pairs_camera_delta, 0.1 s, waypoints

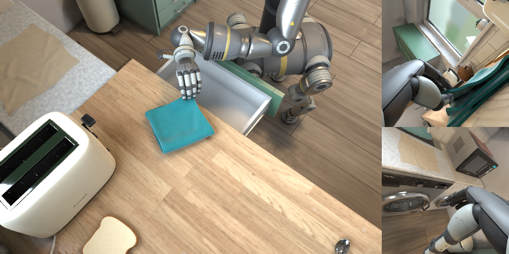R -137 -586 932, 3 43 90, -100 10 -1, 81, tips 13 -10 103, 18 89 104, 3 89 105, -11 90 102, -24 88 86. L -14 -90 866, 13 98 17, -4 -16 99, 1, tips 12 -32 103, 18 -46 105, 4 -46 105, -11 -45 102, -23 -47 92. Camera 1696, -4 -43 -90

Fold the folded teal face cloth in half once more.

R: position x=+1 y=+0 z=+0 rotation rx=+0.1 ry=+0.3 rz=-0.2 | L: position x=+6 y=-2 z=-2 rotation rx=+0.1 ry=-0.6 rz=+0.2 grip=+18 thumb thumb_x=+2 thumb_y=+10 thumb_z=-1 index index_x=-1 index_y=-11 index_z=-1 middle middle_x=+0 middle_y=-12 middle_z=+0 ring ring_x=+0 ring_y=-8 ring_z=+0 little little_x=+0 little_y=-7 little_z=+0
